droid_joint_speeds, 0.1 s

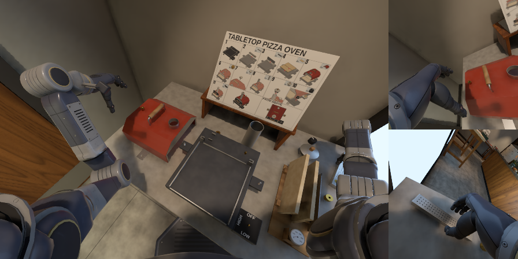R joints 59 58 -45 29 0 -84 99, 374 -699 45, 0 0 -100, -66 -75 0, 46, tips 15 17 124, 21 77 126, 4 78 125, -12 78 122, -28 80 110. L joints 16 43 8 103 20 -102 -21, 549 295 308, 20 -3 -98, -96 17 -21, 96, tips 15 12 123, 21 -106 124, 4 -106 125, -13 -107 122, -28 -104 102. Torso joints 583. Base. Head 0 53. Camera 107 -1 695, 59 0 -80, 0 -100 0

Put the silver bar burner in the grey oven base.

[-0.16, 0.03, 0.03, -0.44, 0.00, 0.32, 0.09, 0.52, 0.000, 0.000, 0.000, 0.000, 0.000, 0.000, 0.000, 0.000, 0.000, 0.000, 0.000, 0.000, 0.000, 0.000, 0.000, 0.00, 0.00, 0.00, 0.01, 0.00, 0.00, 0.00, 0.00, 0.000, 0.000, 0.000, 0.000, 0.000, 0.000, 0.000, 0.000, 0.000, 0.000, 0.000, 0.000, 0.000, 0.000, 0.000, 0.000, 0.000, 0.000, 0.00, 0.00, 0.00]
